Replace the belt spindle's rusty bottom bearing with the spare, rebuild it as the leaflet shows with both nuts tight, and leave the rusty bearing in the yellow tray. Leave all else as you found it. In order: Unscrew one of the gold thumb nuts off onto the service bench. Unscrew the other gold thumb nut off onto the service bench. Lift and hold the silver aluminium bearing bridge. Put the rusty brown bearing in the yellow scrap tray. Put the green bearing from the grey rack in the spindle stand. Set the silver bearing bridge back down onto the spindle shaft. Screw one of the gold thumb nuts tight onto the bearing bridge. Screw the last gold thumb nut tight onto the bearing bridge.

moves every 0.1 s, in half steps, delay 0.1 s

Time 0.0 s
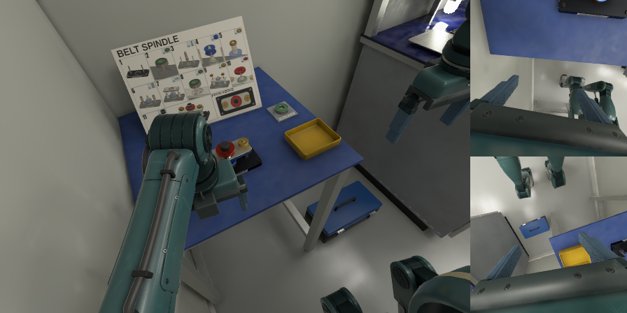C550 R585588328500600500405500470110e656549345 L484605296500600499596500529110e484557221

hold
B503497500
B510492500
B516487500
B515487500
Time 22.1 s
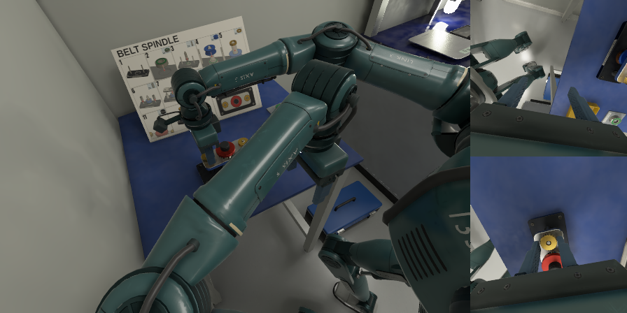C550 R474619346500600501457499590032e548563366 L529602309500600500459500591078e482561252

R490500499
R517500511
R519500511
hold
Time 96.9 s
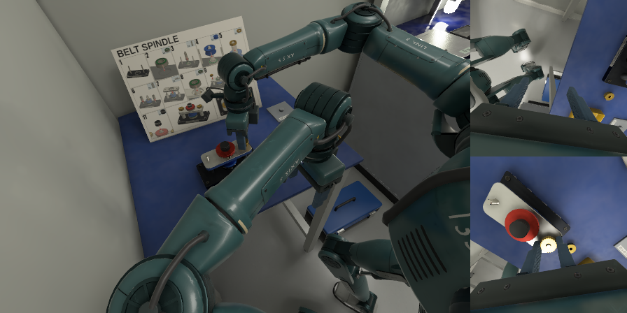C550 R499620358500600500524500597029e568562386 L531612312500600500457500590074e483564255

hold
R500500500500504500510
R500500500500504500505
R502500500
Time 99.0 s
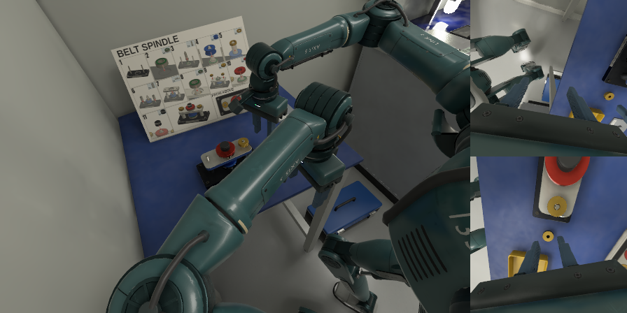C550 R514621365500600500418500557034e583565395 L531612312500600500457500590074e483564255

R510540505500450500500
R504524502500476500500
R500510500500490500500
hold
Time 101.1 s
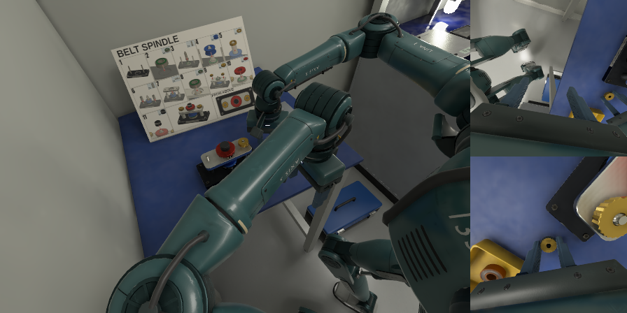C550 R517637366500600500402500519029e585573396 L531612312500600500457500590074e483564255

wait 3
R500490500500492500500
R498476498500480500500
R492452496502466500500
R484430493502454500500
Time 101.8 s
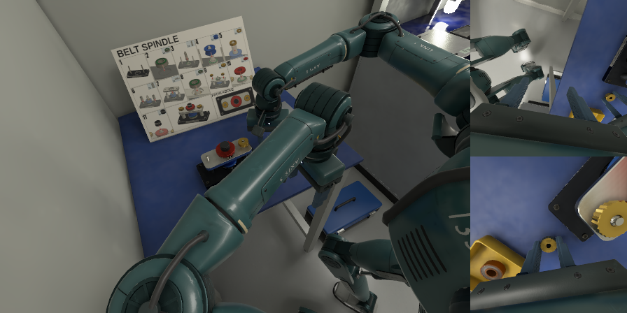C550 R517634366500600500401500512028e585572396 L531612312500600500457500590074e483564255

R479414489500446500500
R473408486500444500500
R461416482500442500500e461460476
R447436475502442500500
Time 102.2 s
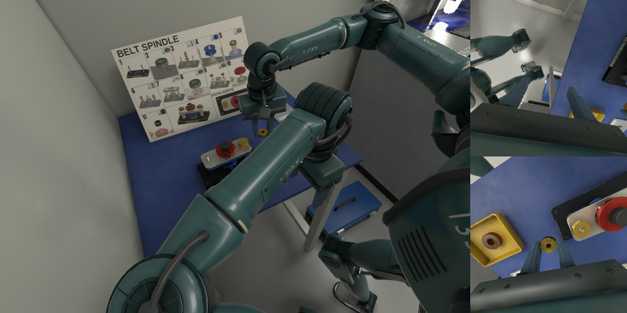C550 R512616364500600500404500473028e581565394 L531612312500600500457500590074e483564255

R430462466502440500500
R416484459500442500500
R411496456500442500500
R409502456502442502500
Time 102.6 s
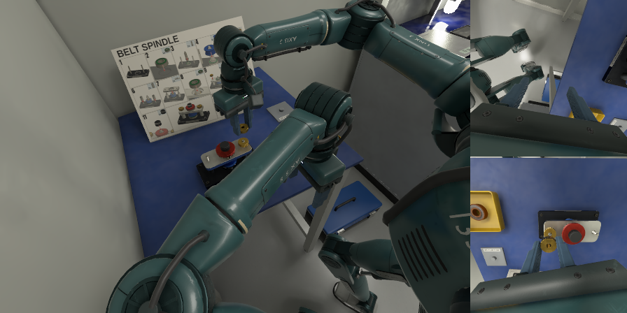C550 R497607357501600500425501433028e566561384 L531612312500600500457500590074e483564255

R412510458502442502500
R422516463502442502500
R445526475502444502500
R467534488500450502500
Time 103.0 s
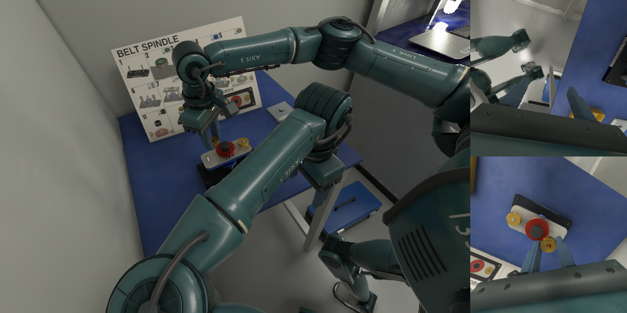C550 R478609348501600500462500408028e549562368 L531612312500600500457500590074e483564255

R484528497500462502500
R496516498500476502500
R500506500500488502500
R500502502500496500500
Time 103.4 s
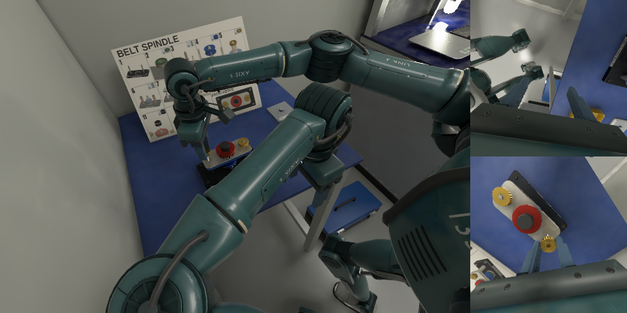C550 R474614346500600500491500400028e546566364 L531612312500600500457500590074e483564255

R500500500
hold
R500500500
R500504500
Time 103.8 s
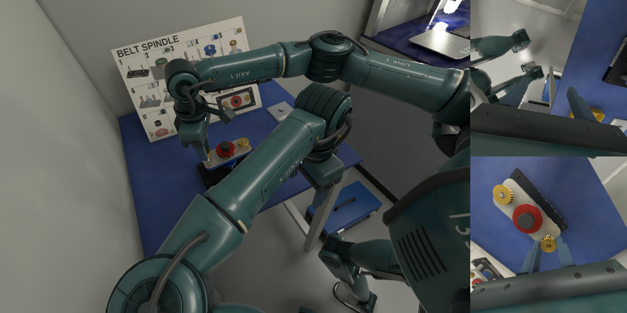C550 R474614346500600500492500400028e546566364 L531612312500600500457500590074e483564255

R502508498
R502508498
R500508500
R500510500
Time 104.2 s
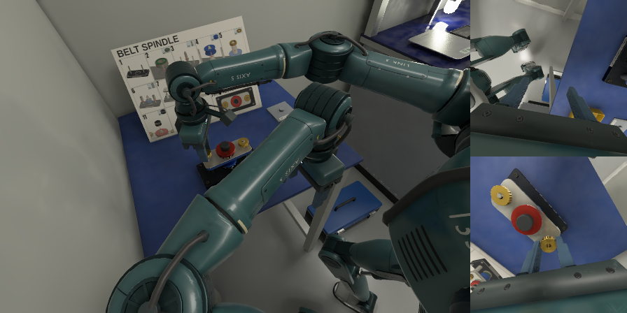C550 R474616346500600500492500400028e546566364 L531612312500600500457500590074e483564255

R500510500
R500508500
R500508500
R500508500
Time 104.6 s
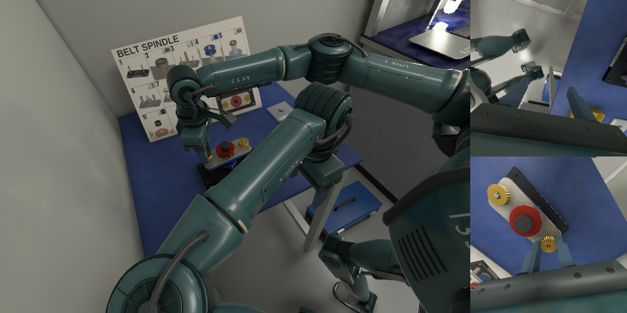C550 R474618346500600500492500400028e546567364 L531612312500600500457500590074e483564255

R500508500
hold
hold
R500504498500548500500
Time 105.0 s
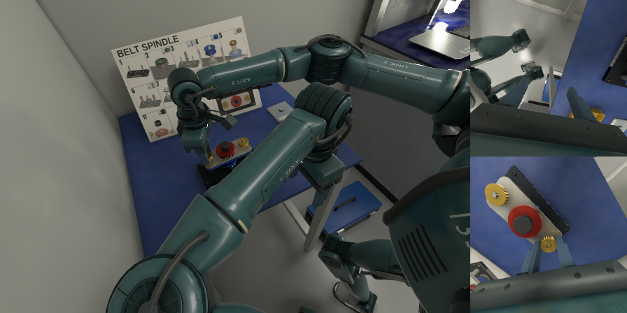C550 R474619346500600500492500400028e546568365 L531612312500600500457500590074e483564255

R500504498500596500500
R500504498498614500500
R500504498498614500500
R498502498498614500500
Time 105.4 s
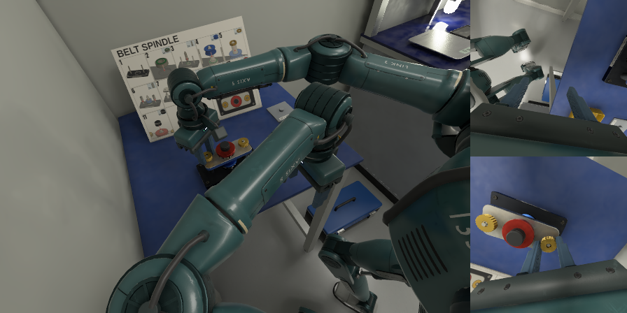C550 R474619346500600500439500420028e546568365 L531612312500600500457500590074e483564255

R498502498498616502500
R498502498498616502500
R498502498498616502500e502490500
R498502498498614502500
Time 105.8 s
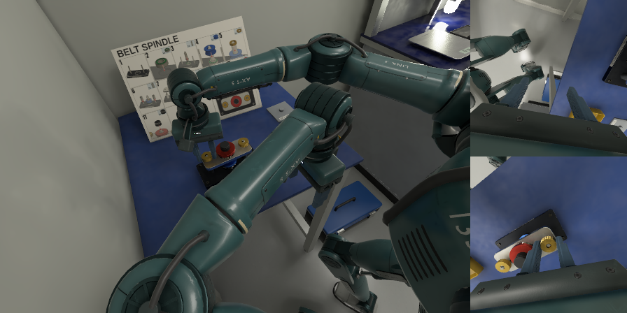C550 R474619346501600501400501496028e546567364 L531612312500600500457500590074e483564255

R498502498498612502500
R498502498498614502500
R498502498498606502500
R498502498500566502500
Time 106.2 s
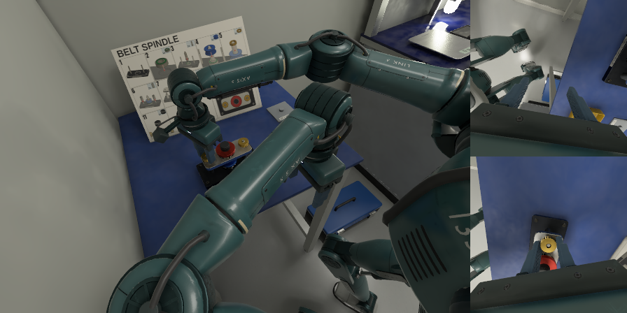C550 R474619346500600500432500574028e546566364 L531612312500600500457500590074e483564255

R498502498500522500500
hold
hold
R506502502500498500510
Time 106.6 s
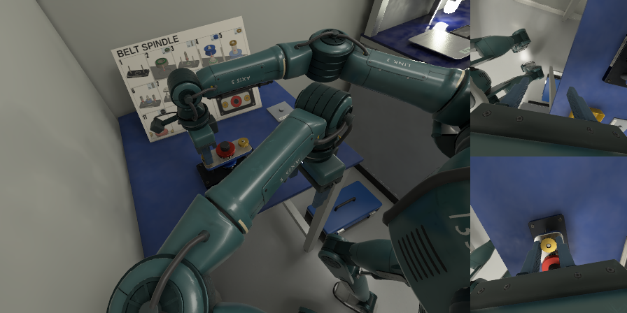C550 R474619346500600501457500590028e546565364 L531612312500600500457500590074e483564255

R512502507500498500503
R503502510
R484500507
R469500490500500502500
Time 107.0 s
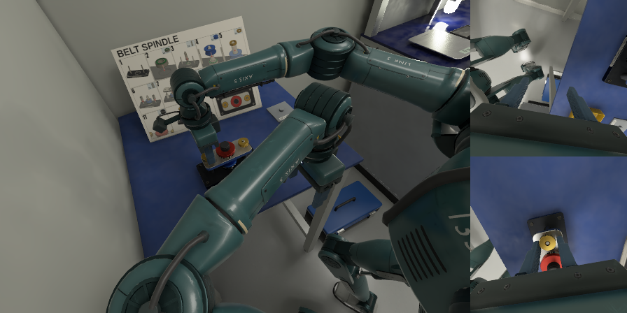C550 R475619347501600500457500590032e547565365 L531612312500600500457500590074e483564255

R467500480
R497500486
R532500498
R547498519
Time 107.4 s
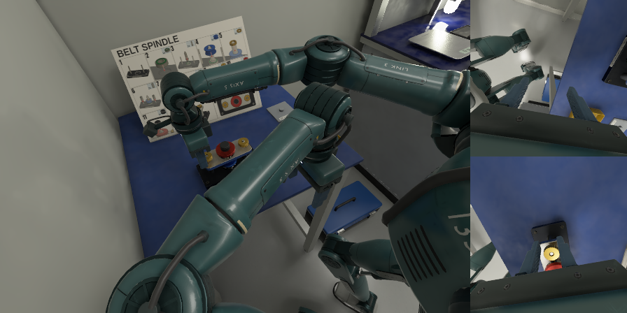C550 R471620344500600500457500590032e544566361 L531612312500600500457500590074e483564255

R539498522
R503498512
R466500502
R455500483
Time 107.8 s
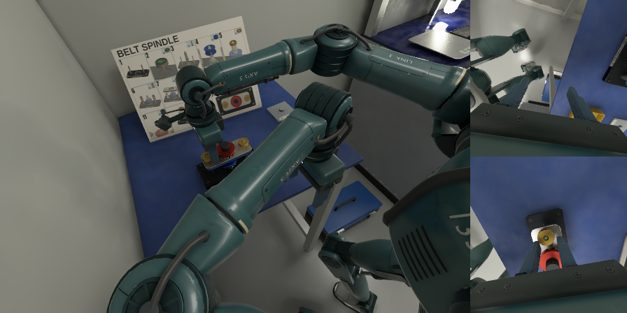C550 R477619348499600500457500590032e549565368 L532612312500600500457500590074e483564255

R463500478
R499500488
R534500500
R545500517
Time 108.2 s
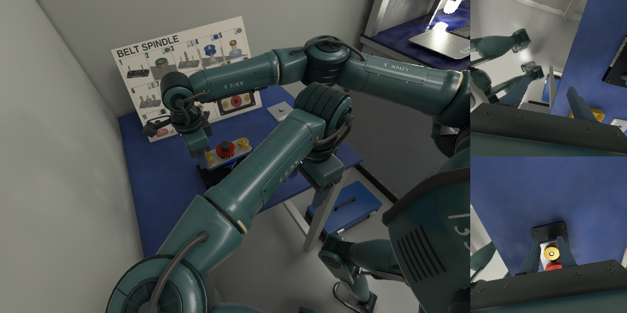C550 R471620344500600500457500590032e544566361 L531612312500600500457500590074e483564255

R537500520
R503498514
R468498502
R455500483
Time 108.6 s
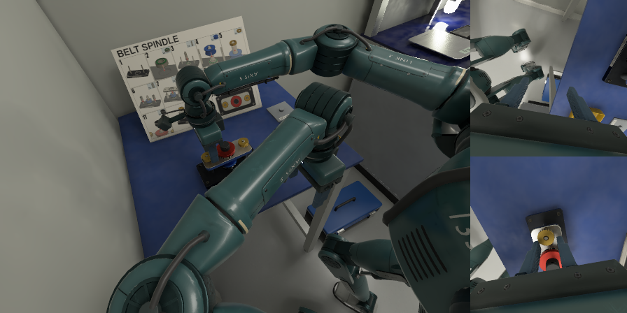C550 R477619348499600500457499590032e549565368 L532612312500600500457500590074e483564255

R463500478
R497500486
R532500498
R547500517
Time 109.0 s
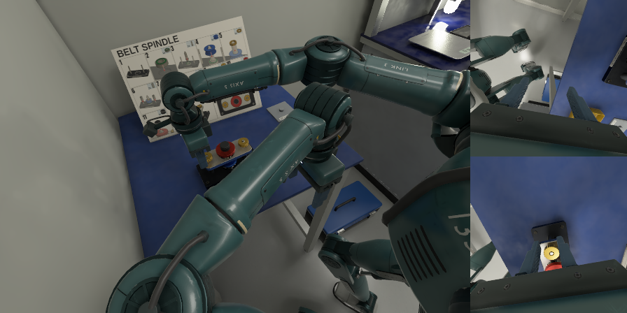C550 R471620344500600500457500590032e544566361 L531612312500600500457500590074e483564255

R539500522
R503500514
R468500502
R455500483
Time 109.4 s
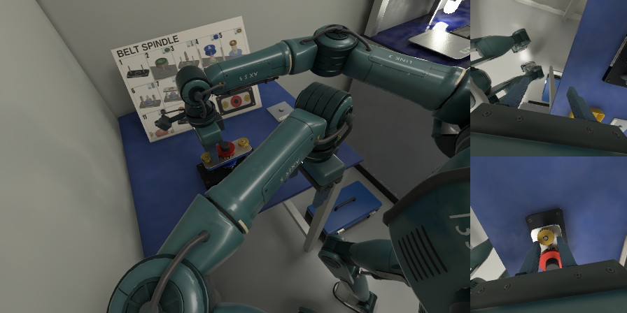C550 R477619348500600500457500590032e549565368 L532612312500600500457500590074e483564255

R463500478
R497500486
R532500498
R547500517
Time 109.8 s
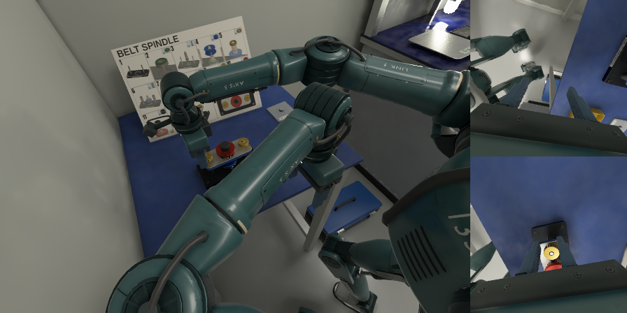C550 R471620344500600500457500590032e544566361 L531612312500600500457500590074e483564255

R539500522
R503498514
R468498502
R459500485
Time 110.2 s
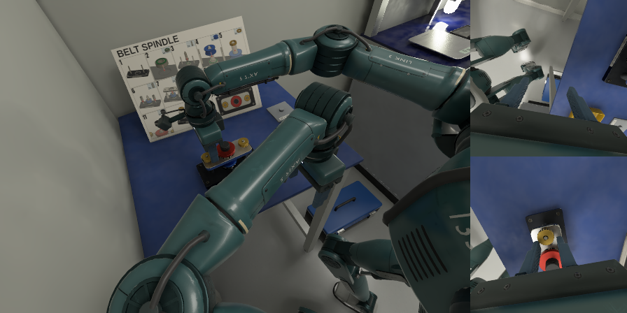C550 R477619348500600500456500590032e549566368 L532612312500600500457500590074e483564255

R469500482
R494500494
R520500507
R519500509
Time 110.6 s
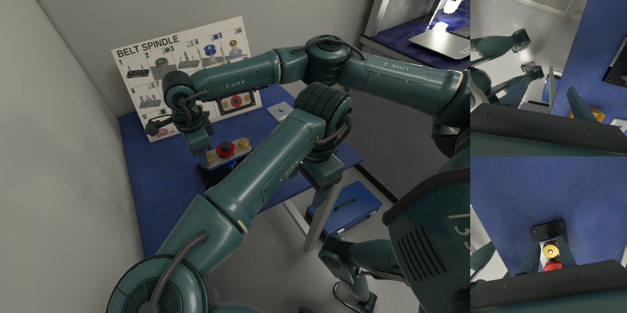C550 R471620345500600500457500590031e544566361 L531612312500600500457500590074e483564255

hold
hold
R500500500
R502500502
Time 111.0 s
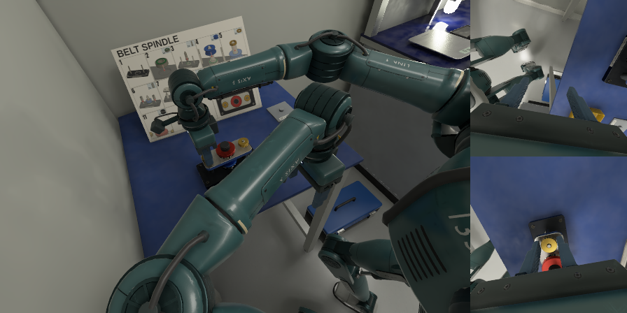C550 R474620346500600500457499590031e546566365 L531612312500600500457500590074e483564255

R508500504
R511500509
R499500510
R482500503
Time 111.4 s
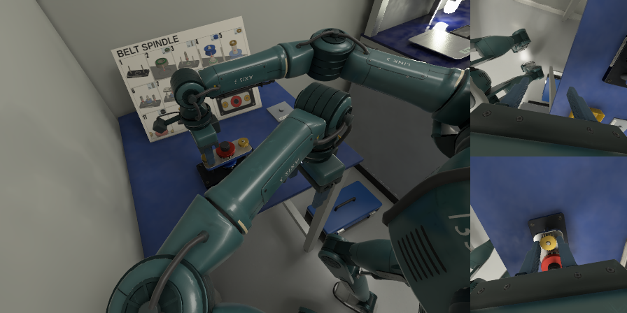C550 R475620347500600500457499590031e548566366 L531612312500600500457500590074e483564255

R467500490
R467500482
R497500488
R532502498500500500500
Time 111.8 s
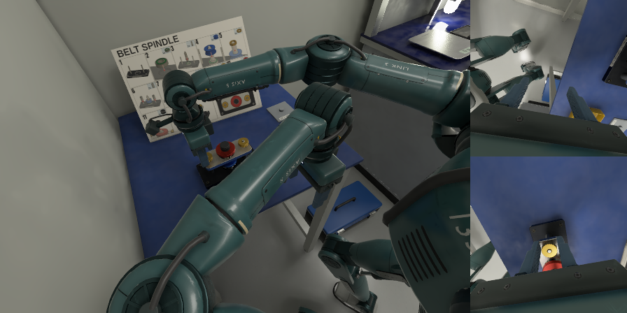C550 R470620345500600500457500590031e544566360 L531612312500600500457500590074e483564255

R543500517
R537500522
R503500514
R468500502
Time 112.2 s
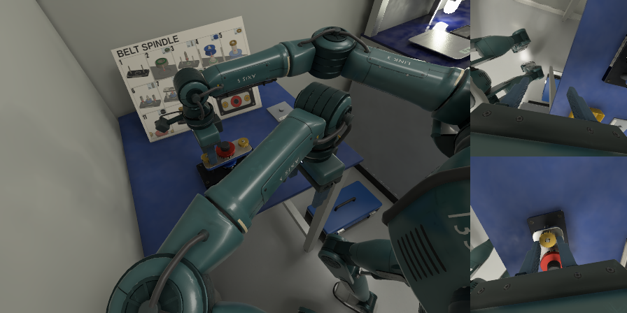C550 R477620347499600500457499590031e549566368 L531612312500600500457500590074e483564255

R455500483
R461500478
R497500488
R532502498
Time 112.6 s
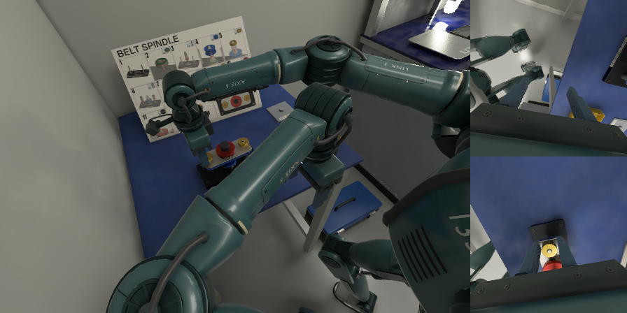C550 R470620344501600500456500590031e544567361 L531612312500600500457500590074e483564255

R543500517
R537500522e528490540
R503500514
R468500502
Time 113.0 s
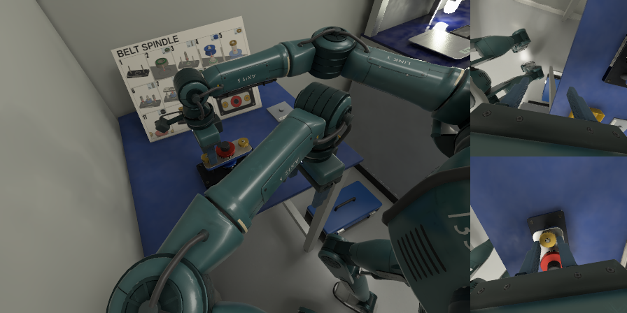C550 R477620347500600500457499590031e549565368 L531612312500600500457500590074e483564255

R455502483
R461502478
R497502488
R532500498
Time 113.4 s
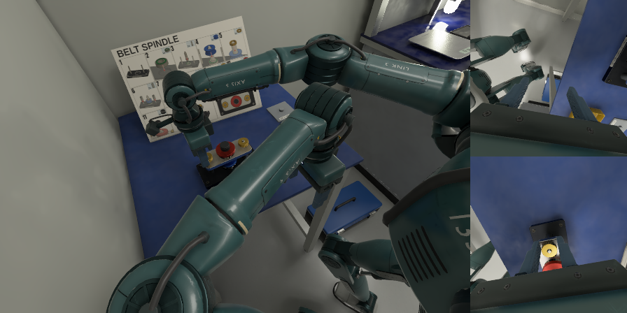C550 R470620345501600500457501590031e544566359 L531612312500600500457500590074e483564255

R545498517
R537500522
R501500514
R466500502
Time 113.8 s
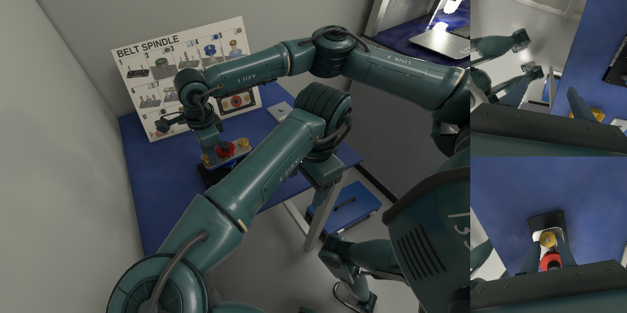C550 R477620347500600500457500590031e549565368 L531612312500600500457500590074e483564255

R455500483
R463500478
R495500486
R530500498
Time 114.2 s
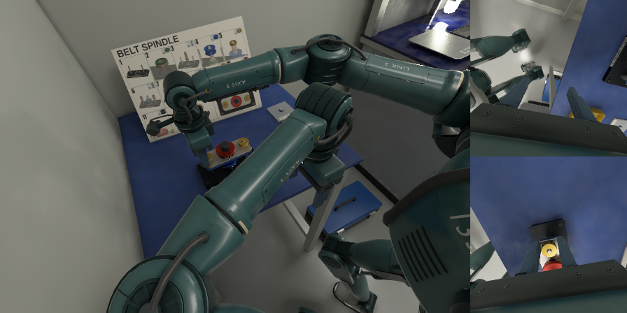C550 R471620345500600500456500590031e544566360 L531612312500600500457500590074e483564255

R541500517
R535500520
R508500506
R482500493
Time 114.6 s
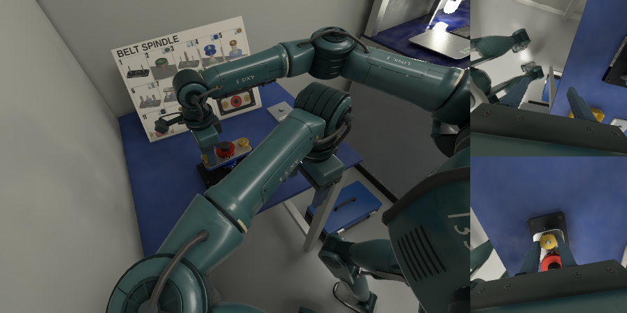C550 R476620347499600500456499590031e549565368 L531612312500600500457500590074e483564255

R481502491
hold
hold
hold
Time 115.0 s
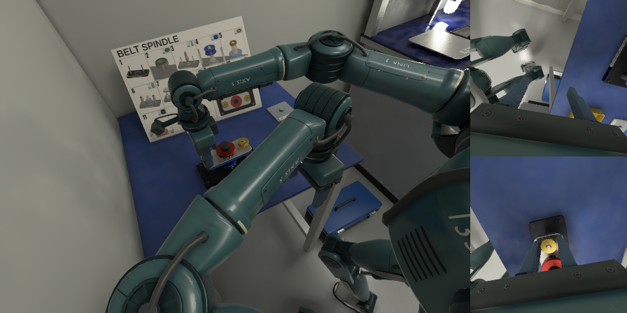C550 R474620346500600500457500590031e546566364 L531612312500600500457500590074e483564255

R500500500500500500468
hold
R500498500
hold
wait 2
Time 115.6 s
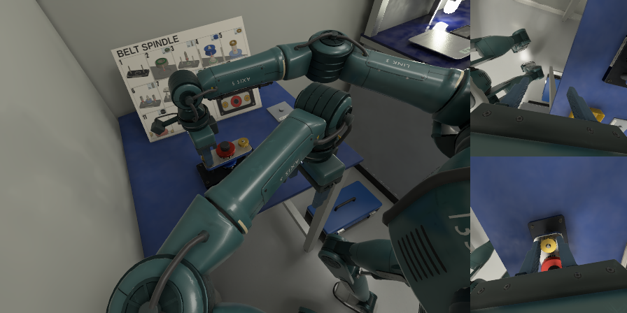C550 R474620346500600500457500590029e546566364 L531612312500600500457500590074e483564255

R500500500500506500500
R500500500500538500500
R500500500500500500500
R500500500500476500500
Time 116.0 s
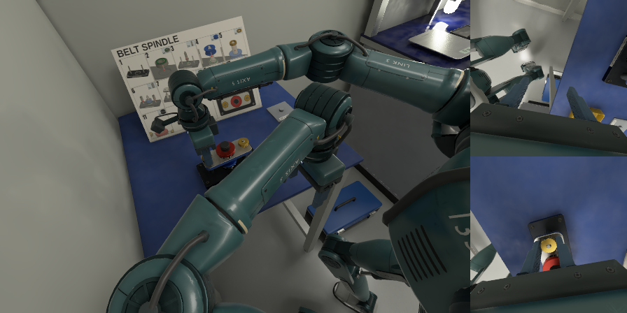C550 R474620346500600500467500594028e546566364 L531612312500600500457500590074e483564255

hold
hold
hold
R500500500500526500500
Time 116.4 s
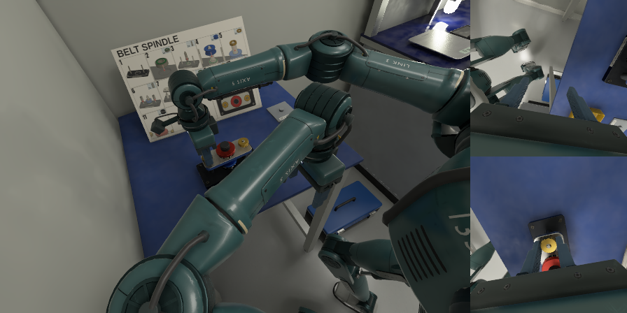C550 R474620346500600500458500591028e546566364 L531612312500600500457500590074e483564255

R500500500500552500500
R500500500500564500500
R500500500500568500500
R500500500498568500500
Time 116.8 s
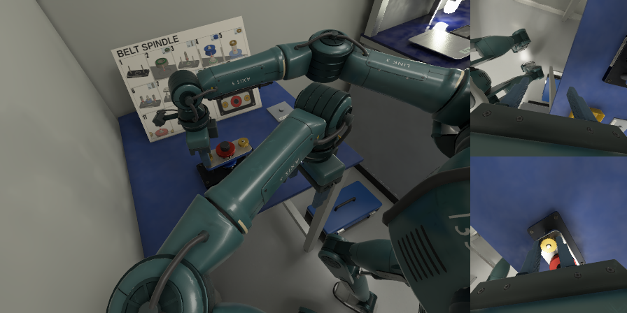C550 R474620346500600500493500600029e546566364 L531612312500600500457500590074e483564255

R500500500498562500500
R500500500500538500500
hold
hold
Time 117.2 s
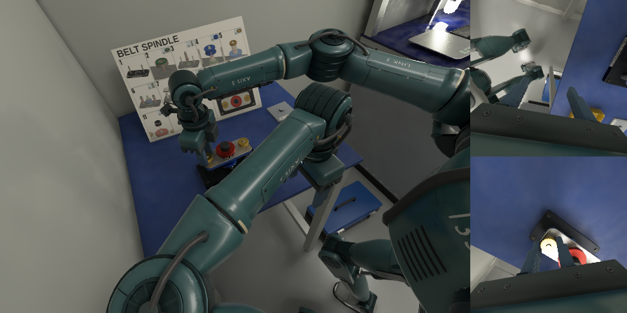C550 R474620346500600500528500596028e546565364 L531612312500600500457500590074e483564255

R500500500498502500510
R500500500498502500505
R498500500500502500500
hold
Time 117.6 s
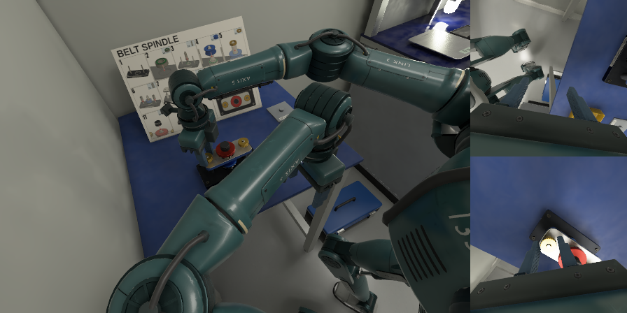C550 R474620346500600500529500596033e546565364 L531612312500600500457500590074e483564255

hold
hold
R500486498
R500472498
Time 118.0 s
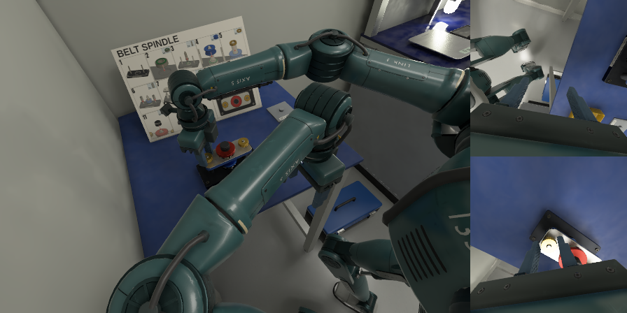C550 R474620346500600500529500596033e546565364 L531612312500600500457500590074e483564255

R500466500
R500468500
R500480500
hold
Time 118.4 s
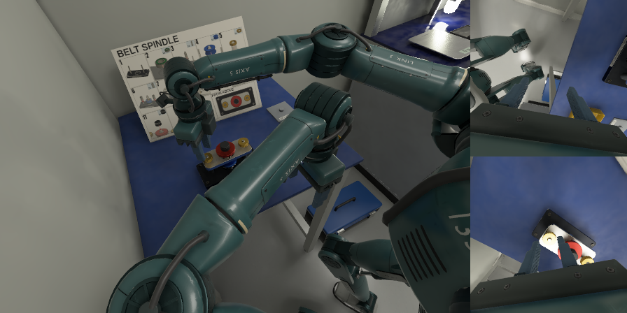C550 R474613346500600500529500596033e546562363 L531612312500600500457500590074e483564255

hold
R506490500500500500540
R512476499500500500540
R520456497500500500535
